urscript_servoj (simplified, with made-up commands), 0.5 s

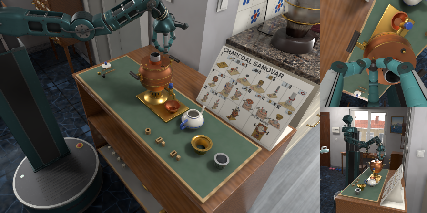R joints -61 73 43 19 -79 154, 369 589 275, 0 3 -100, -1 -100 -3, 11, tips 0 -14 151, 12 7 151, -12 7 151. Torso joints 633. Base. Camera 1083 -24 778, -57 47 -67, 64 77 0
servoj([-1.0587, 1.2709, 0.7583, 0.3257, -1.3767, 2.6886])
rq_move(235)
set_thumb([0.000, -0.014, 0.151])
set_index([0.012, 0.007, 0.151])
set_middle([-0.012, 0.007, 0.151])
set_torso([0.633])
set_base([0.000, 0.000, 0.0000])

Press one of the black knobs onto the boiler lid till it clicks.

servoj([-1.0588, 1.2651, 0.7298, 0.3287, -1.3516, 2.6806])
rq_move(204)
set_thumb([-0.001, 0.015, 0.132])
set_index([-0.023, -0.013, 0.120])
set_middle([0.023, -0.017, 0.118])
set_base([0.000, 0.000, -0.0003])
